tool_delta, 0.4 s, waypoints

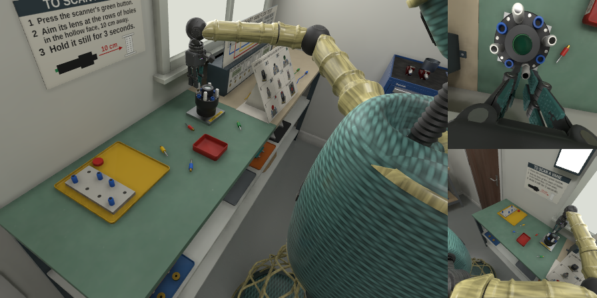R -73 579 1101, 1 100 0, -57 1 -82, 15. Camera 743, 7 66 75, 99 -10 0

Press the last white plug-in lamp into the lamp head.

R501502502500500500485
